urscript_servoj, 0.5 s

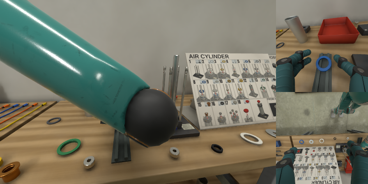R joints 18 143 -3 106 -37 85 102, 306 -393 362, 2 0 -100, 0 100 0, 126, tips 0 -75 146, 12 74 147, -12 74 147. L joints 97 17 -107 98 -148 92 28, 521 -5 53, 85 18 -49, 10 -98 -19, 58, tips 0 39 145, 12 -36 146, -12 -36 146. Torso joints 487. Base. Head -9 17. Camera 200 -14 240, 94 -14 -30, -15 -99 0
servoj([0.3205, 2.5037, -0.0596, 1.8417, -0.6429, 1.4884, 1.7788]) # right
rq_move(0) # right
set_thumb([0.000, -0.075, 0.146]) # right
set_index([0.012, 0.074, 0.147]) # right
set_middle([-0.012, 0.074, 0.147]) # right
servoj([1.6969, 0.2971, -1.8674, 1.7165, -2.5838, 1.5995, 0.4915]) # left
rq_move(137) # left
set_thumb([0.000, 0.039, 0.145]) # left
set_index([0.012, -0.036, 0.146]) # left
set_middle([-0.012, -0.036, 0.146]) # left
set_torso([0.487])
set_base([0.000, 0.000, 0.0000])
set_head([-0.1510, 0.3003])

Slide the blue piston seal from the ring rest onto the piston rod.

servoj([0.3238, 2.5029, -0.0615, 1.8418, -0.6431, 1.4893, 1.7785]) # right
servoj([1.7015, 0.2676, -1.8955, 1.6968, -2.5847, 1.6196, 0.5296]) # left
rq_move(132) # left
set_thumb([0.000, 0.040, 0.146]) # left
set_index([0.012, -0.038, 0.146]) # left
set_middle([-0.012, -0.038, 0.146]) # left
set_head([-0.1526, 0.3002])
